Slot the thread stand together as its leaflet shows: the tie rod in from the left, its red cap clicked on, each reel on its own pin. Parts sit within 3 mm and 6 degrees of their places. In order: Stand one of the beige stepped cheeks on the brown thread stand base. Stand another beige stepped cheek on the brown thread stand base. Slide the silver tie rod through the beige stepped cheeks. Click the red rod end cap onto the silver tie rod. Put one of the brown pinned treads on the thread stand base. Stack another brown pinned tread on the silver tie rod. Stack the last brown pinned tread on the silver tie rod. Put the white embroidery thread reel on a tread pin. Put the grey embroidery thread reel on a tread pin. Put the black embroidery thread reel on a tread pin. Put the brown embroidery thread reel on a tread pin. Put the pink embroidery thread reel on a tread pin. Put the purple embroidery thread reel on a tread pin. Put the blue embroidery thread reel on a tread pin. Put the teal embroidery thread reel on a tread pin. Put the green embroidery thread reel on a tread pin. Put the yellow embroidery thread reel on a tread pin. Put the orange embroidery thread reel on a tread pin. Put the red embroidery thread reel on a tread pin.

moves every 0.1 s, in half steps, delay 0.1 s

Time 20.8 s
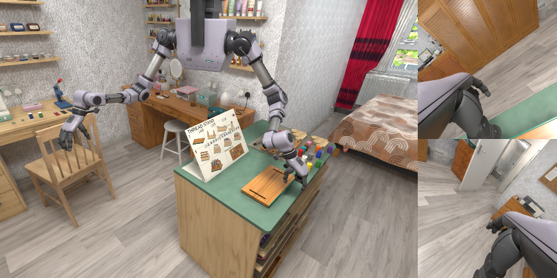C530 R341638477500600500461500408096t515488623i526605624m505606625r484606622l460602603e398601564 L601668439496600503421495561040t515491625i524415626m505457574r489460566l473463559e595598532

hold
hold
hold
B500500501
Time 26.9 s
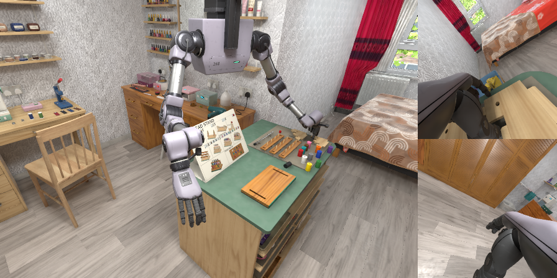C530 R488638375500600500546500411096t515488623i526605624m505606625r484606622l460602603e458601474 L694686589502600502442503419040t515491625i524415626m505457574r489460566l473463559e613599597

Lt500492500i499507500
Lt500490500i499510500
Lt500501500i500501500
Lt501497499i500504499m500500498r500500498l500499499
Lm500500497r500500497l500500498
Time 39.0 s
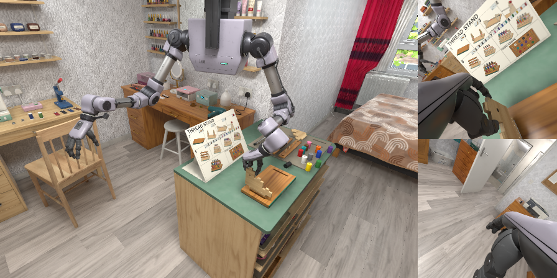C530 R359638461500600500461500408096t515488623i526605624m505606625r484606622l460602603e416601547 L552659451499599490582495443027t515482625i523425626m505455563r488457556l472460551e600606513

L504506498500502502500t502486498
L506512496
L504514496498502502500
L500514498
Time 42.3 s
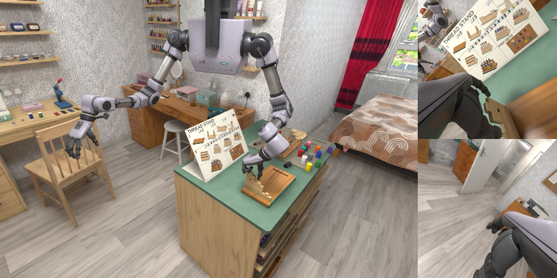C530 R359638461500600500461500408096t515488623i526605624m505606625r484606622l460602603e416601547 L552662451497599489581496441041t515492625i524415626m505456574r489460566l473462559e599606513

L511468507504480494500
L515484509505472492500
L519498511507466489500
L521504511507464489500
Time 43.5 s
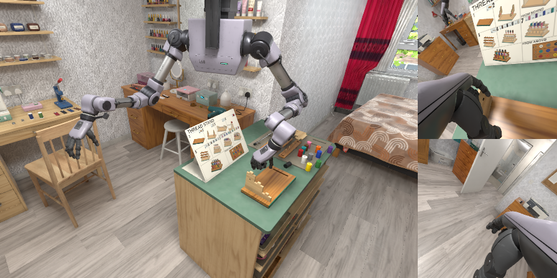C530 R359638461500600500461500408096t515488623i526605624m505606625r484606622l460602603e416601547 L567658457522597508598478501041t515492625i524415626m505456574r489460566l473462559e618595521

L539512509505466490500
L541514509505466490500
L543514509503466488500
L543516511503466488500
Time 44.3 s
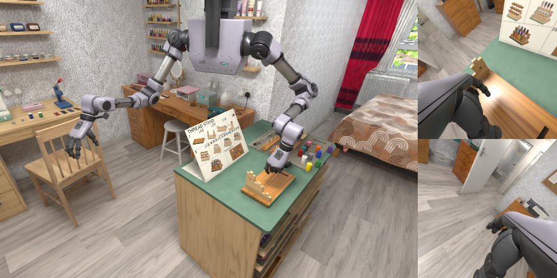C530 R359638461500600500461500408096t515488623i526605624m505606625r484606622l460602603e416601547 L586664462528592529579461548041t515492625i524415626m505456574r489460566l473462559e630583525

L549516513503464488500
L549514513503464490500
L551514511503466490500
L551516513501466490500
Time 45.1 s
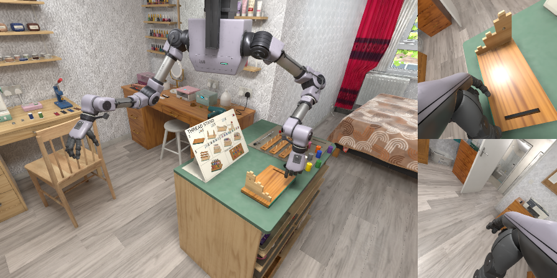C530 R359638461500600500461500408096t515488623i526605624m505606625r484606622l460602603e416601547 L607670468522586547536449578041t515492625i524415626m505456574r489460566l473462559e637572526

L551512515501464490500
L551512515501466490500
L551512515501468490500
L539510513499474492500
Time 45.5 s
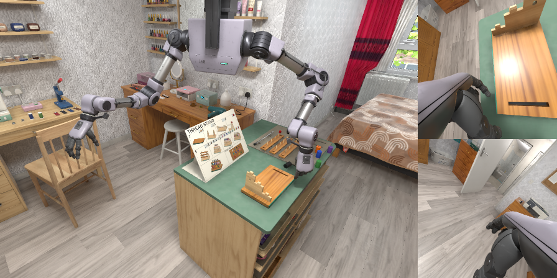C530 R359638461500600500461500408096t515488623i526605624m505606625r484606622l460602603e416601547 L619673471515584552511446583041t515492625i524415626m505456574r489460566l473462559e639568526

L527506510500482494500
L514502505500490496500
hold
hold
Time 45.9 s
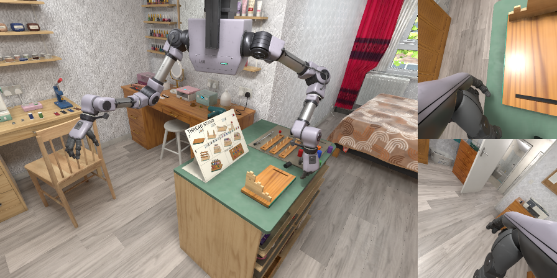C530 R359638461500600500461500408096t515488623i526605624m505606625r484606622l460602603e416601547 L625674474511583554496446584041t515492625i524415626m505456574r489460566l473462559e640566526

hold
R500496500 L500496500
R500482500e500482500 L500482500e498484500
R500466500e500464500 L500466500e496470502
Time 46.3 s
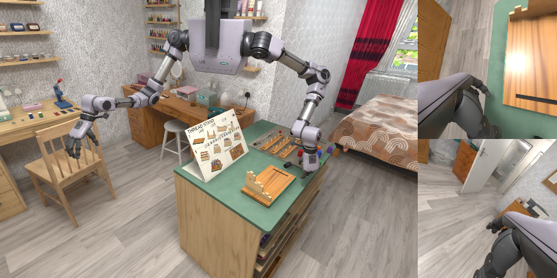C530 R359637461500600500461500408096t515488623i526605624m505606625r484606622l460602603e416601547 L625674474511583554495446584041t515492625i524415626m505456574r489460566l473462559e640565526

R500454500e500454500 L500456498e498458500
R500456500e500458500 L500456500e502456498
R500462500e500460500 L500462500e498464502
R500476500e500470500 L500474500e496478504
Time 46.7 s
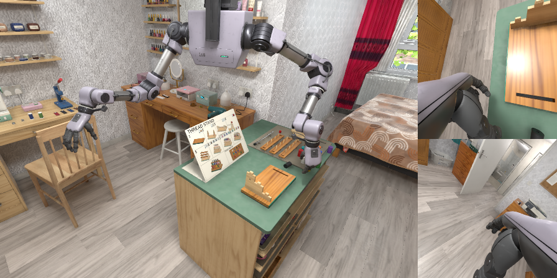C530 R359628461500600500461500408096t515488623i526605624m505606625r484606622l460602603e416592547 L625664474511583554495446584041t515492625i524415626m505456574r489460566l473462559e640557526

hold
hold
hold
hold
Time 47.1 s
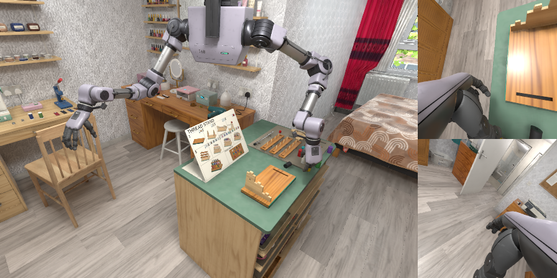C530 R359626461500600500461500408096t515488623i526605624m505606625r484606622l460602603e416588547 L625662474511583554495446584041t515492625i524415626m505456574r489460566l473462559e640554526

hold
B499498504
B495490515
B489479531
B483468547
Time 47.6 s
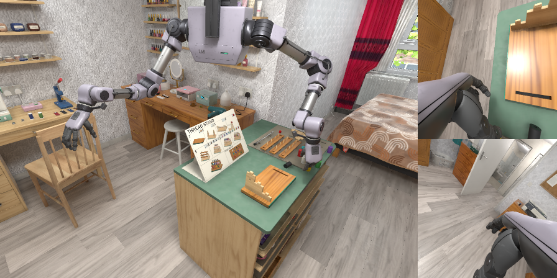C530 R360626459500600500462500407096t515488623i526605624m505606625r484606622l460602603e415588547 L625662476510583554494446584041t515492625i524415626m505456574r489460566l473462559e639554530

L498502504 B479461559
B478457564
B478455566
B479458561
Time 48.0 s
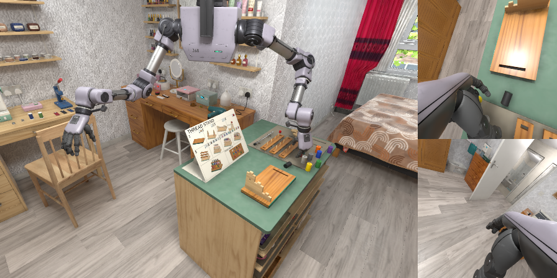C530 R366626449500600500478500402096t515488623i526605624m505606625r484606622l460602603e406588544 L625662510501583555480446582041t515492625i524415626m505456574r489460566l473462559e630554564

B483466550
B488476537
R500498498 B493487520
hold
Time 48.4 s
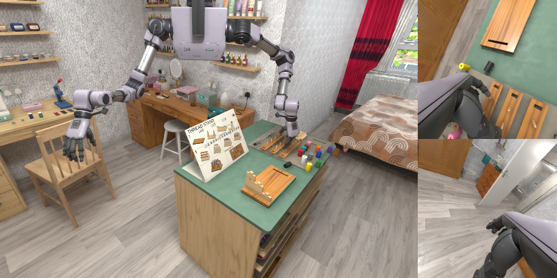C530 R372626440500600500494500400096t515488623i526605624m505606625r484606622l460602603e398588540 L619662541492583555468446578041t515492625i524415626m505456574r489460566l473462559e616554595

hold
hold
hold
hold
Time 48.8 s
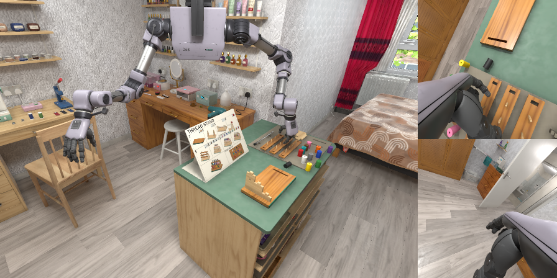C530 R373626439500600500495500400096t515488623i526605624m505606625r484606622l460602603e397588539 L619662542492583555467446577041t515492625i524415626m505456574r489460566l473462559e615554597

hold
L509502509500492498500
L519506519500482494500
L528510530501474492500
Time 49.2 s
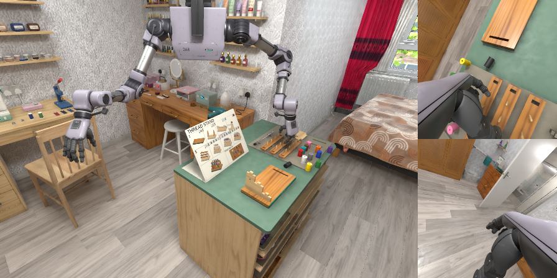C530 R373626439500600500495500400096t515488623i526605624m505606625r484606622l460602603e397588539 L620662544490583554463446576041t515492625i524415626m505456574r489460566l473462559e615554597

L535512538501468490500
L537512542499466488500
L537510544499466488500
L537510544499464488500
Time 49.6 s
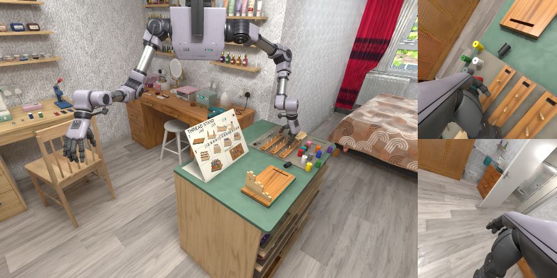C530 R373626439500600500495500400096t515488623i526605624m505606625r484606622l460602603e397588539 L627665552484584551442450564041t515492625i524415626m505456574r489460566l473462559e615552599

L539510544499464486500
L537508546499466486500
L535508548499466488500
L535508546499466488500
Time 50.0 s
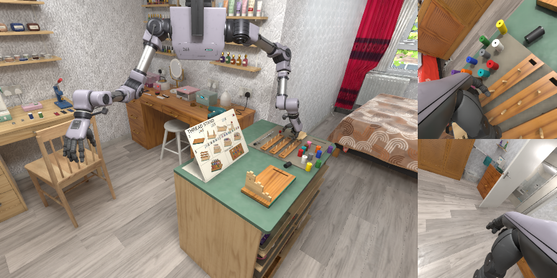C530 R373626439500600500495500400096t515488623i526605624m505606625r484606622l460602603e397588539 L635667561479587546422457546041t515492625i524415626m505456574r489460566l473462559e614551602

L533508546499466486500
L533508546499466486500
L533508546497466488500
L533506546497466488500
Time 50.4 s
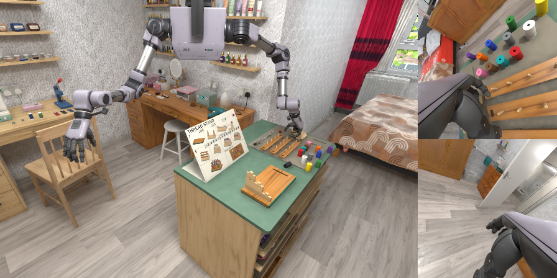C530 R373626439500600500495500400096t515488623i526605624m505606625r484606622l460602603e397588539 L643669571476589538409465524041t515492625i524415626m505456574r489460566l473462559e613551605

L531506548497466486500
L529506548497466486500
L529506550497466486500
L529506548497466486500
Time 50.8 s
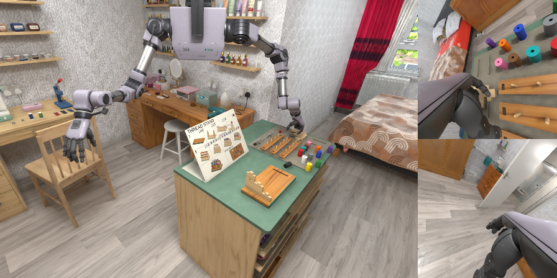C530 R373626439500600500495500400096t515488623i526605624m505606625r484606622l460602603e397588539 L649670581476592530403475500041t515492625i524415626m505456574r489460566l473462559e611552607

L527506550497464486500
L527504548495464486500
L525504548495466486500
L523502549497466484500
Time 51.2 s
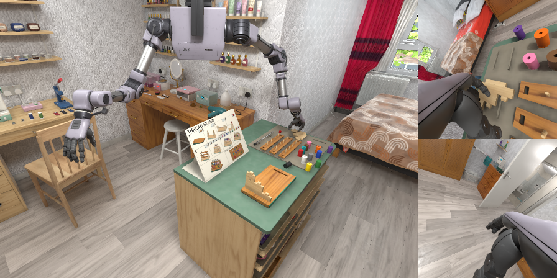C530 R373626439500600500495500400096t515488623i526605624m505606625r484606622l460602603e397588540 L656672591478596520405484475041t515492625i524415626m505456574r489460566l473462559e609553609

L523502549497466484500
L523502547495466486500
L521502547495466486500
L519502543495468484500
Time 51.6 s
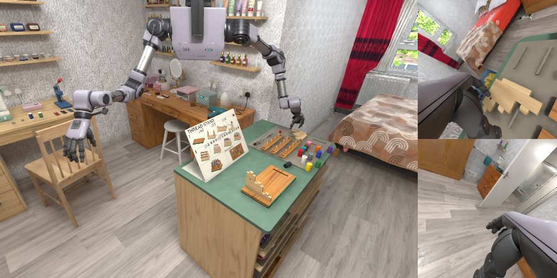C530 R373626439500600500495500400096t515488623i526605624m505606625r484606622l460602603e397588539 L661672602485598512413492451041t515492625i524415626m505456574r489460566l473462559e607555610

L517502541495466484500
L514502537495466484500
L514502533495468484500
L510504527495468486500
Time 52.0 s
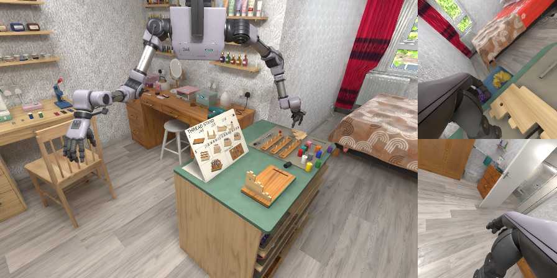C530 R373626439500600500495500400096t515488623i526605624m505606625r484606622l460602603e397588539 L665673610494600505428499431041t515492625i524415626m505456574r489460566l473462559e605558611

L509508521495470488500
L507524512497482492500
L502536506500492496500
L498526500
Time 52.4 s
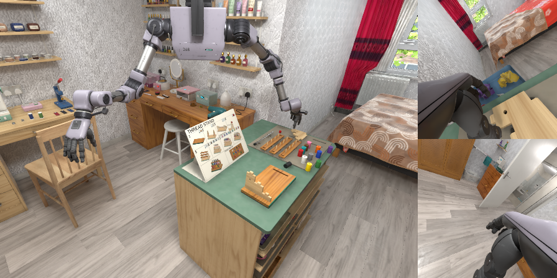C530 R373626439500600500495500400096t515488623i526605624m505606625r484606622l460602603e397588540 L667677614501600501442502419041t515492625i524415626m505456574r489460566l473462559e602564609

hold
hold
L500500500
hold
hold
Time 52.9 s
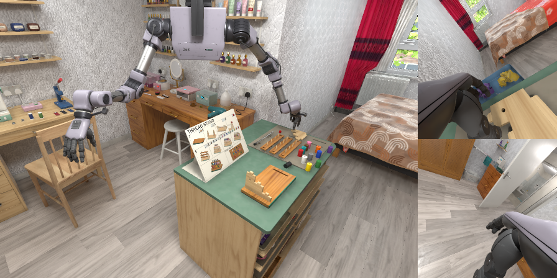C530 R373626439500600500495500400096t515488623i526605624m505606625r484606622l460602603e397588540 L667679614501600502442502419041t515492625i524415626m505456574r489460566l473462559e600568607

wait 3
L500518500500498498500
L498534500
L494538498
L498530500
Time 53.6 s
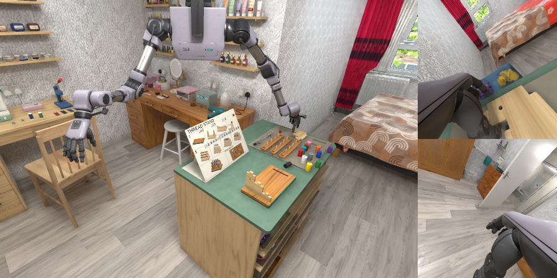C530 R373626439500600500495500400096t515488623i526605624m505606625r484606622l460602603e397588540 L667683614502600501442502418041t515492625i524415626m505456574r489460566l473462559e597573603

L498518500
L498508500
hold
hold
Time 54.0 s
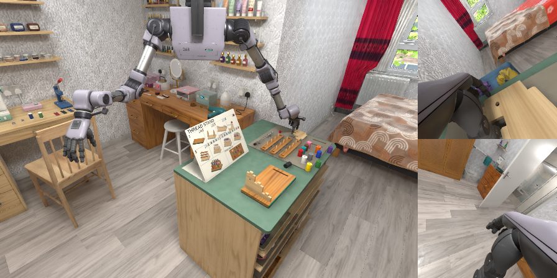C530 R373626439500600500495500400096t515488623i526605624m505606625r484606622l460602603e397588540 L667687614502600502442502418041t515492625i524415626m505456574r489460566l473462559e594579597

hold
Lt500499500i500503500
Lt500495500i499506500
Lt500492500i499509500
Lt500491500i499505500
Lt500492500i499505500
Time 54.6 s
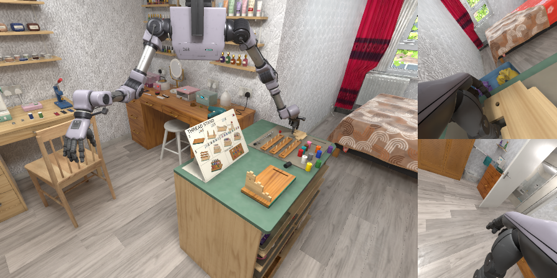C530 R373626439500600500495500400096t515488623i526605624m505606625r484606622l460602603e397588539 L667687614502600502442503418034t515488625i523421626m505456574r489460566l473462559e594579597

Lt500502500
Lt500500499i499507499m500500498r500499498l500500498
Li500506499m500500497r500500497
L504488498t501494499i500506499m500500497r500500497l500500497
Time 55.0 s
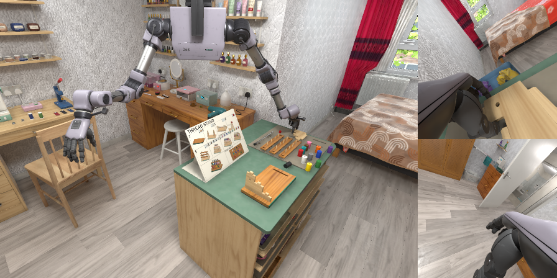C530 R373626439500600500495500400096t515488623i526605624m505606625r484606622l460602603e397588539 L667687614502600502442503418030t515486625i523425626m505456573r489460565l473462559e594579597

L508468493m500500497r500500497
L515450491500500502500m500500497l500500498
L521444485498500502500m500500497r500499498l500499498
L526444474
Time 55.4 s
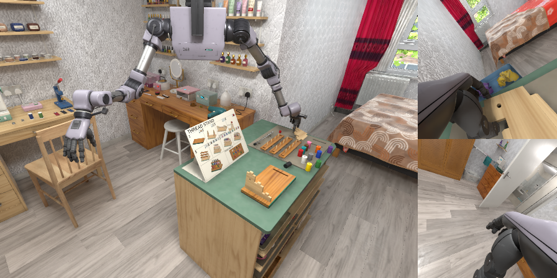C530 R373626439500600500495500400096t515488623i526605624m505606625r484606622l460602603e397588539 L668681613502600502442503418029t515485624i523427626m505456569r489460561l473462556e599572603

L530448470498500502500
L536456466
L542464463
L545474459498500502500
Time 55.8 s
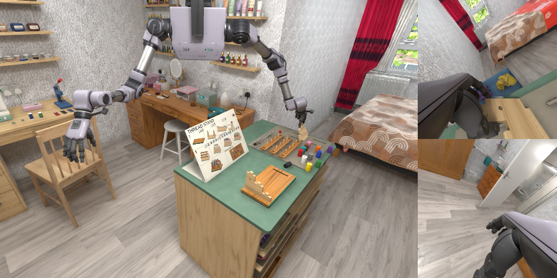C530 R373626439500600500495500400096t515488623i526605624m505606625r484606622l460602603e397588539 L675670607501600501442501418029t515485624i523427626m505456567r488459560l473461554e608560605

L547482455
L540482461
L526476476
L515464489
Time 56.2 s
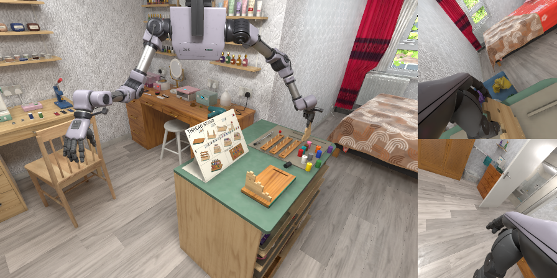C530 R373626439500600500495500400096t515488623i526605624m505606625r484606622l460602603e397588539 L684665598500600500442500418028t515485624i523427626m505456567r488459560l473461554e611560597

L508454497
L502462500
L498482500
hold
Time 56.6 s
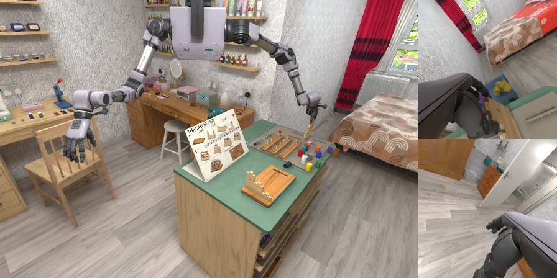C530 R373626439500600500495500400096t515488623i526605624m505606625r484606622l460602603e397588539 L686657596501600500442501418027t515484624i523427626m505456567r488459560l473461554e617549597

hold
hold
L495500492502508506500t500489499i499511498
L491500485505516510500t501481497i499518496m500500499r500500499
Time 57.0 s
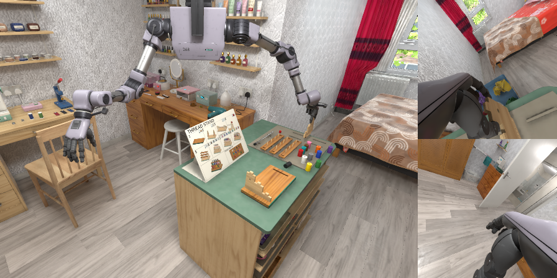C530 R373626439500600500495500400096t515488623i526605624m505606625r484606622l460602603e397588539 L686656596500600500442500418028t515485624i523426626m505456567r488459560l473461554e617548597

L486502477507524512500t501476496i498523494m500499498r500499498l500499498
L480502473509530515500t503478496i499521494m500500497r500499497
L478502469509532517500t504481497i499519495m500500497l500499498
L480502467509532517500t505484498i499517496m500499498r500499498
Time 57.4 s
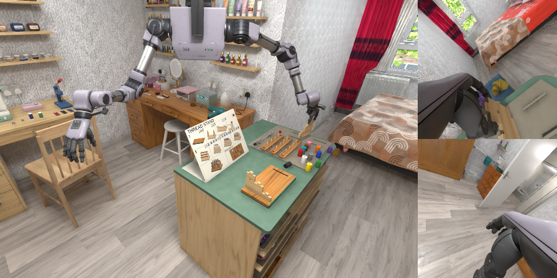C530 R373626439500600500495500400096t515488623i526605624m505606625r484606622l460602603e397588539 L682657592492599506429498429027t512484624i523427626m505456565r488458558l472460553e618546596

L478502467509534517500t504486498i499515497l500500499
L476502468509532517500t503487498i499514497m500499499
L476502468509532517500t502488498i499513497
L476502466507534518500t502489499i499512498
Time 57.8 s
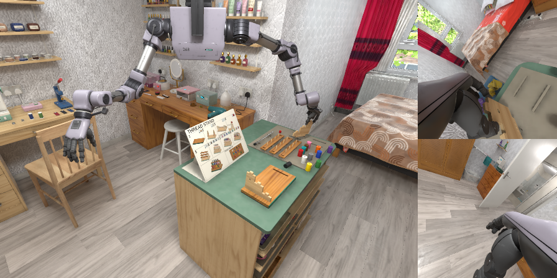C530 R373626439500600500495500400096t515488623i526605624m505606625r484606622l460602603e397588539 L677657586482597517415493448028t514484624i523427626m505455563r488457556l472460551e620544595

L476502468509534517500i499511498
L476502468509532517500
L474502468507532518500t501489499
L474500466507532516500t501490499
